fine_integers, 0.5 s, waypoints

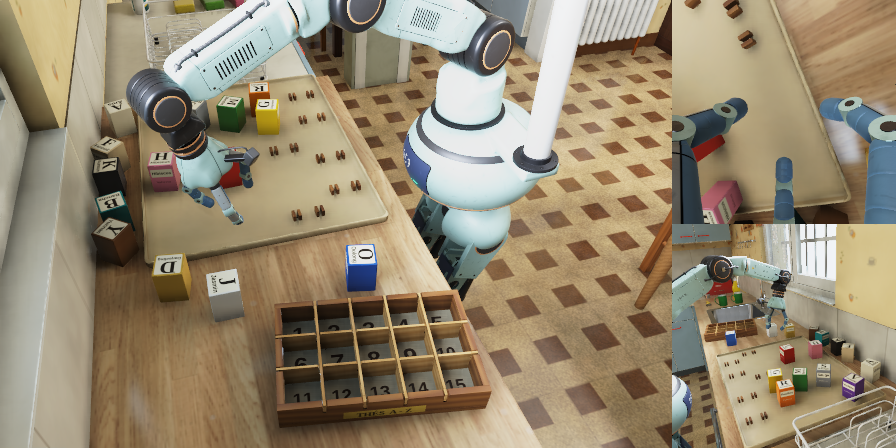R 551 196 113, -31 -14 -94, 77 54 -34, 73, tips 0 -45 147, 38 22 146, -38 22 146. Base. Camera 578 982 764, -20 -70 -68, -96 27 0
55053,19591,11279,-13519,-25653,4019,7316,0,-4493,14673,3846,2210,14637,-3843,2233,14639,0,0,0

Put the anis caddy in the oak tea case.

62209,3098,11773,-6704,-27941,8063,7364,0,-4526,14678,3852,2292,14635,-3851,2246,14638,-15,14,1
